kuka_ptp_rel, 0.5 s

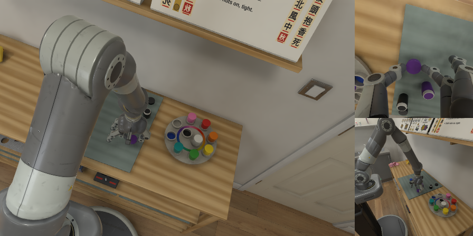R joints 8 34 4 122 -13 28 -105, 506 -34 49, 0 0 -100, -17 99 0, 37, tips 0 -32 176, 30 94 176, 0 29 178, -30 95 176. Torso joints 804. Base. Camera 85 -201 926, 57 1 -82, 29 -94 19

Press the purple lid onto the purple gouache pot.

PTP_REL {A1 -4.58, A2 -2.56, A3 -1.79, A4 -4.53, A5 0.76, A6 8.43, A7 1.41}
GRIP(22.4)
